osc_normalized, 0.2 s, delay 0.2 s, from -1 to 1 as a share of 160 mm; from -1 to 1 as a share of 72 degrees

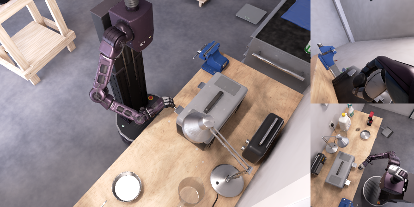R 364 -98 963, 50 75 -43, -4 52 86, 26, tips 12 17 104, 16 56 105, 3 57 105, -11 53 102, -23 53 92. Camera 819 -704 2183, -36 38 -85, 77 64 -4

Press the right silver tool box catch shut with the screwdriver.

[0.056, -0.001, 0.108, -0.001, 0.003, -0.001, 0.72, 0.000, 0.000, 0.000, 0.000, 0.000, 0.000, 0.000, 0.000, 0.000, 0.000, 0.000, 0.000, 0.000, 0.000, 0.000]
